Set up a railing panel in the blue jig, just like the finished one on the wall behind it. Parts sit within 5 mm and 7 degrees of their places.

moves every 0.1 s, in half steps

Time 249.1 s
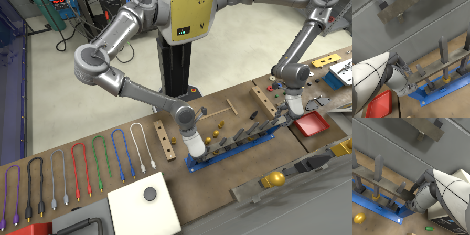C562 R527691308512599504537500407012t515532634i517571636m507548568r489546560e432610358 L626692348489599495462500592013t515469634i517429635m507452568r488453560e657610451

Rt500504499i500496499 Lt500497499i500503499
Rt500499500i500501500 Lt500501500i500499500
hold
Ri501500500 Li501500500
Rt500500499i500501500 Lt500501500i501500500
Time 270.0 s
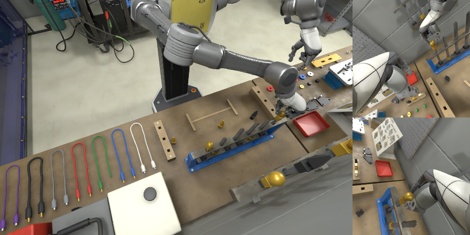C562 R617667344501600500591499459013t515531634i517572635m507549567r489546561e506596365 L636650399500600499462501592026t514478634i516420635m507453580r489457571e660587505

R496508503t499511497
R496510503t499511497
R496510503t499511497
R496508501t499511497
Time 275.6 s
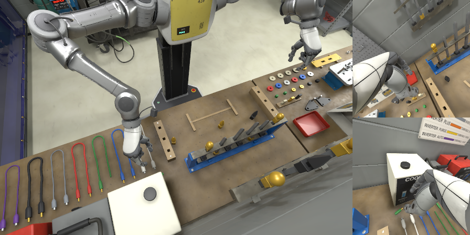C562 R471674298535593486464499407024t514523634i516579636m507547580r489543571e397598382 L636650399500600499462501592026t514478634i516420635m507453580r489457571e661587506

R404540474497534492500
R404540472497534492500
R404540472497532494500
R406542472495532495500
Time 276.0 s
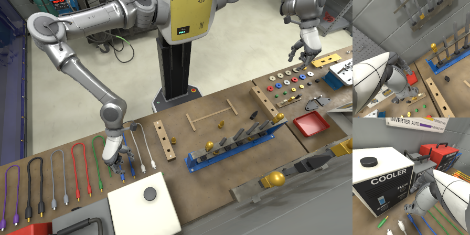C562 R450683291535590475442500418024t514523634i516579636m507547580r489543571e392602385 L636650399500600499462501592026t514478634i516420635m507453580r489457571e661587505

R408540471493532493500e496516501
R407540469493532495500
R409538467495532495500
R409540467495532495500
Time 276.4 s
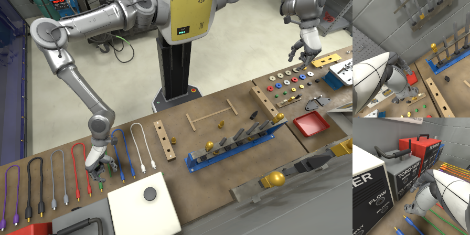C562 R430692283532587463424501435024t514523634i516579636m507547580r489543571e391606386 L636650399500600499462501592026t514478634i516420635m507453580r489457571e661587505

R409540467493532495500
R411540467491532497500
R411540465491532497500e518532477
R412540462493532497500e522538474
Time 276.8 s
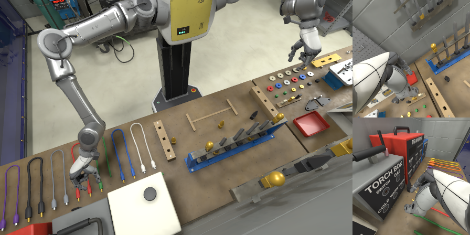C562 R409702275525584452411501454024t514523634i516579636m507547580r489543571e393613383 L635650399500600499462501592026t514478634i516420635m507453580r489457571e661587505

R416534462494530499500e513556482
R419534467494528499500e513566483
R430530472494524499500e514566487
R445524475494520499500e516562487
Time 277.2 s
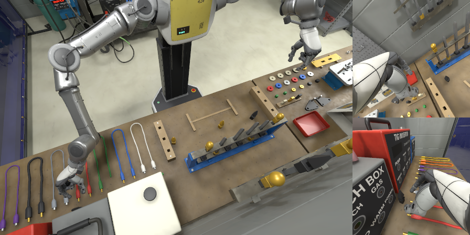C562 R392709267517582445404501472024t514523634i516579636m507547580r489543571e395625380 L635650399500600499462501592026t514478634i516420635m507453580r489457571e661587505

R458518483494516501500e518542489
R474510490496510501500
R487504494498506502500
R496502499
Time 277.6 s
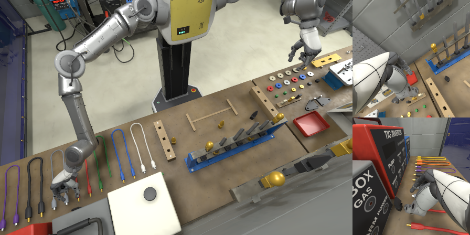C562 R386712264513581443402500478024t514523634i516579636m507547580r489543571e398631378 L636650399500600499462501592026t514478634i516420635m507453580r489457571e661587505

hold
hold
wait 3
R505496503
hold
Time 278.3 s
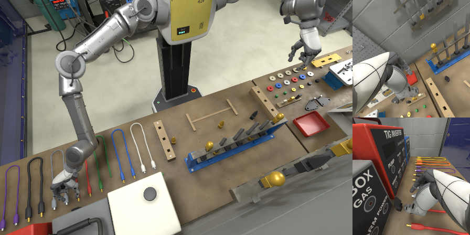C562 R387712264512581443402500478024t514523634i516579636m507547580r489543571e398631378 L636650399500600499462501592026t514478634i516420635m507453580r489457571e661587505

R503496504
hold
hold
R503508495
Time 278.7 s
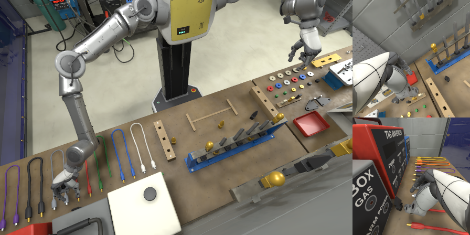C562 R387712264512581443402500479024t514523634i516579636m507547580r489543571e398631378 L636650399500600499462501592026t514478634i516420635m507453580r489457571e661587505

R506520487500502500500
R509530480
R508532476498502500500t500501500i500498500
R508532478t501504500i500495500
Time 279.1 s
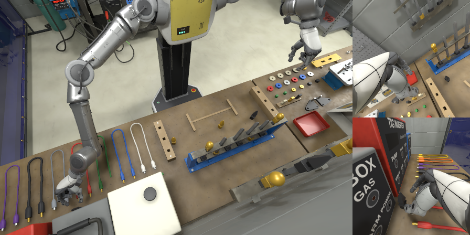C562 R388719259512581442402500480023t514523634i516578636m507547580r489543571e404639374 L636650399500600499462501592026t514478634i516420635m507453580r489457571e661587505

R507528481i500495500
R505522485t501504500i500495500
R504518487t501503500i500494500
R503512491t501503501
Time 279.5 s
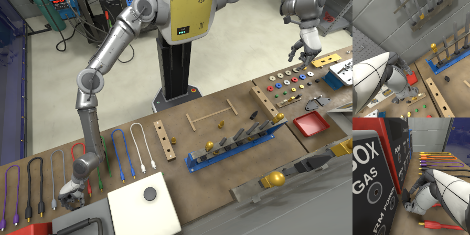C562 R389725255512581442402500480015t515528634i516571636m507547580r489543571e412647371 L636650399500600499462501592026t514478634i516420635m507453580r489457571e661587505

R501506496t500503501i500494500
R502502500t500504500i500494500
Rt501505500i500494500
R502498502500500500500t501506500i501494500
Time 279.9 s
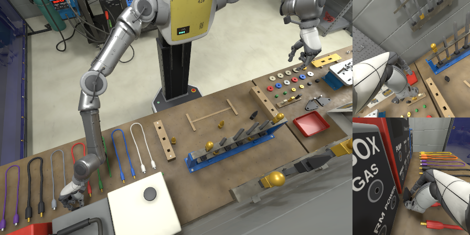C562 R389726254512581442402500480007t516533634i517564636m507547580r489543571e414649370 L636650399500600499462501592026t514478634i516420635m507453580r489457571e661587506

R500498502t501505500i501494500
Rt501505500i501494500
Rt500504498i500495498
Rt501507498i501493497m500500497r500500497
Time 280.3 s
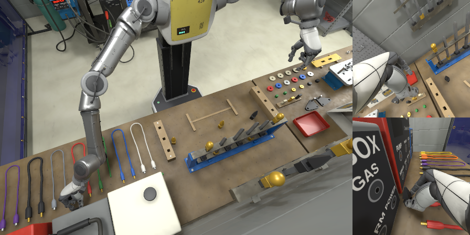C562 R389726254512581442402500480003t516535635i517561636m507547580r489543571e415649370 L636650399500600499462501592026t514478634i516420635m507453580r489457571e661587506

Rt501506498i501495498
Rt501508498i501493498m500500496r500500497
Rt501507498m500500497r500500497
Rt501507499m500500497r500500497
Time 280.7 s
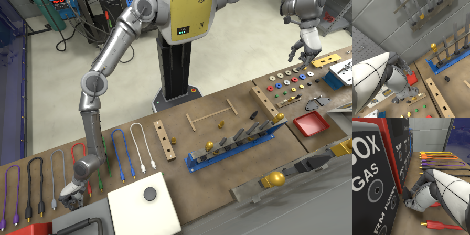C562 R389726254512581442402500480002t516536634i517561636m507547576r489543567e415649370 L636650399500600499462501592026t514478634i516420635m507453580r489457571e661587506

Rm500500497r500501497
hold
hold
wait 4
R501484506
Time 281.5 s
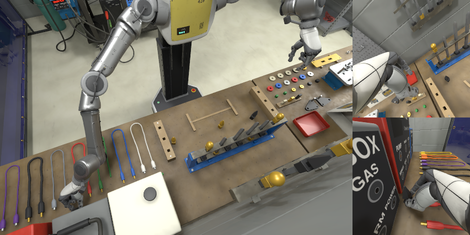C562 R389726254512581442402500480002t516536635i517561636m507548573r489544565e415649370 L636650399500600499462501592026t514478634i516420635m507453580r489457571e661587506

R504470510
R510464521500494500500m500500498r500501499
R518460533500488500500t500507498
R529452550500482498500t501508497i502491497r500501498
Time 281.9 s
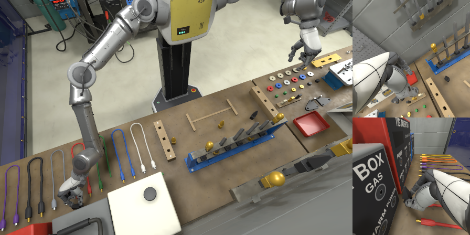C562 R392718259515581443403499474002t516536635i517561636m507548572r489545564e406641374 L636650399500600499462501592026t514478634i516420635m507453580r489457571e661587506

R539444562500476498500t501510497i502490497m500500498e422446552
R548438569502472498500t501511497i502489496m500501497r500501498e427448557
R554436568502470498500t501512497i502488496r500501498e442438551
R559438569500470500500t501513496i502487495e453434547
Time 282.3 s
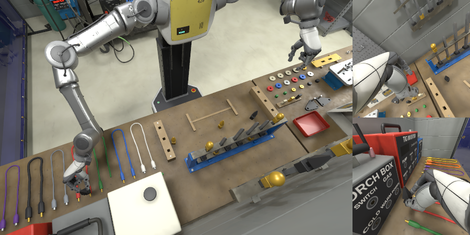C562 R403705273525581447410499456002t516537634i518561636m507549569r489546561e390627386 L635650399500600499462501592026t514478634i516420635m507453580r489457571e661587505

R561444569500468500500t501513496m500500499e461438545
R562444566502468498500t501513496
R564444566502468498500t501513496r500500499
R568444563502468498500t501512496
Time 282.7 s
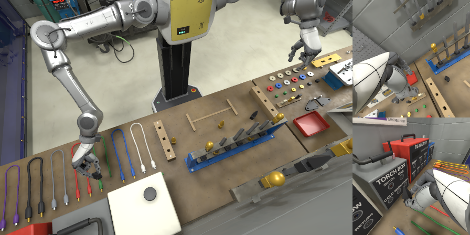C562 R416695286535581453420499439001t516537634i518561636m507549568r489546561e383614395 L636650399500600499462501592026t514478634i516420635m507453580r489457571e661587505

R571446561502468498500t501512496
R575448556502468498500
R578448553502468498500
R580448551500468500500
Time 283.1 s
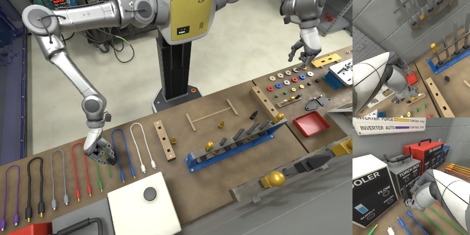C562 R432684298545581462436499423001t516537634i518561636m507549568r489546560e380605402 L636650399500600499462501592026t514478634i516420635m507453580r489457571e661587505

R583452548500468500500
R587454544502468498500
R588454540502468498500
R591458535502470498500
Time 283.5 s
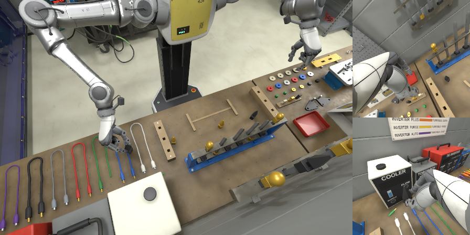C562 R454673309553581475458500409001t516537634i518561636m507549568r489546560e379601404 L636650399500600499462501592026t514478634i516420635m507453580r489457571e661587505

R593460533500470500500
R597460530500470500500
R596462528500472500500e521506466
R597464524500472500500e525504459
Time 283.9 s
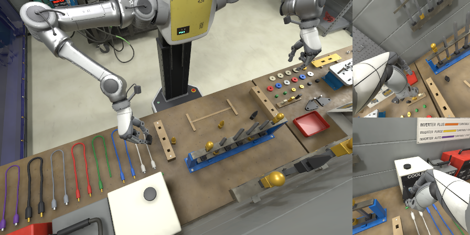C562 R475665315557581487478499402001t516537634i518561636m507549568r489546560e382602400 L636650399500600499462501592026t514478634i516420635m507453580r489457571e661587505

R599466521500472498500e529512454
R601470519500472498500t502511497i501489496
R602472515500474500500t502512497i501487496
R602474513500474500500t502511497i501489496
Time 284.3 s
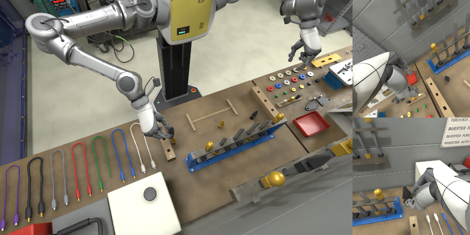C562 R498659318559581499499500400001t516537634i517560636m507549568r489546560e389605389 L636650399500600499462501592026t514478634i516420635m507453580r489457571e661587505

R603476511500474500500t502510498i502490497
R603478509500474500500t502511497i502489496
R605482506500476498500t502510498i502490497e568508437
R604486502500476498500t502511497i502489496
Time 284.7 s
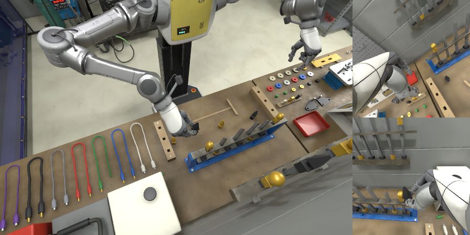C562 R521655320558581511518500402001t516537634i518561636m507549568r489546560e402607375 L636650399500600499462501592026t514478634i516420635m507453580r489457571e661587505

R604490500500478500500t502512496i502487495
R599496497500480500500t502513496
R590502495498482498500
R574508493498486498500e569514464
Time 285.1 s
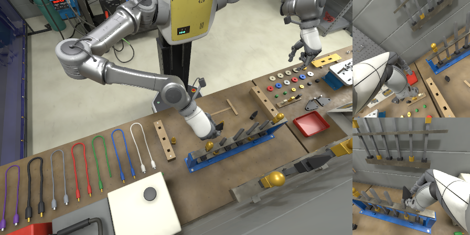C562 R542655319555581520533500406001t516537634i518561636m507549568r489546560e418610364 L636650399500600499462501592026t514478634i516420635m507453580r489457571e661587505

R557512492500492498500e558512472
R539512493500496498500e543514480
R523512494498496500500e530514487
R510506496t502511497i502489496e517508493
